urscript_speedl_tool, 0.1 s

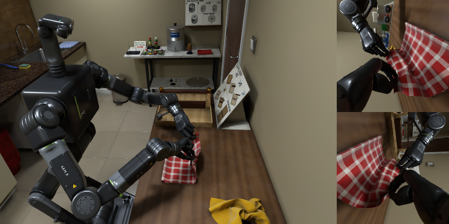R 72 725 758, 71 71 -3, 10 -6 99, 0, tips 14 41 122, 24 56 125, 6 56 124, -10 43 56, -22 42 51. L 91 725 903, 69 71 -13, 12 6 99, 0, tips 16 -42 122, 24 -55 124, 6 -55 124, -10 -43 56, -22 -42 51. Base. Camera 833, -2 54 84, 100 4 0

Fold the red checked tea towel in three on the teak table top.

speedl(in_tool([0.016, 0.000, -0.013, 0.01, -0.10, -0.02]), a=5) # right
rq_move(255) # right
set_thumb([0.000, 0.000, 0.000]) # right
set_index([0.000, 0.000, 0.000]) # right
set_middle([0.000, 0.000, 0.000]) # right
set_ring([0.000, 0.000, 0.000]) # right
set_little([0.000, 0.000, 0.000]) # right
speedl(in_tool([0.016, -0.002, -0.013, 0.02, -0.10, -0.01]), a=5) # left
rq_move(255) # left
set_thumb([0.000, 0.000, 0.000]) # left
set_index([0.000, 0.000, 0.000]) # left
set_middle([0.000, 0.000, 0.000]) # left
set_ring([0.000, 0.000, 0.000]) # left
set_little([0.000, 0.000, 0.000]) # left
set_base([0.000, 0.000, 0.00])
